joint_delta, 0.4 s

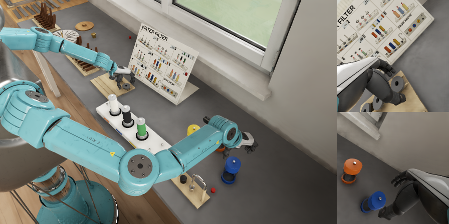R joints 49 66 -45 68 58 -52 26, 534 -586 191, 0 0 -100, 91 -42 -1, 78, tips 15 1 124, 23 93 125, 7 93 126. L joints 64 26 -93 68 32 -43 65, 581 158 35, 0 0 -100, -100 8 0, 64, tips 15 -8 125, 24 -87 126, 6 -86 125. Torso joints 383. Base. Camera 2 -773 948, 48 49 -73, 71 -70 0

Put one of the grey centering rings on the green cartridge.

R500500500500500500500499t500500500i500500500m500500500 L491493501483494511500500t500500500i500500500m500500500 B500500500
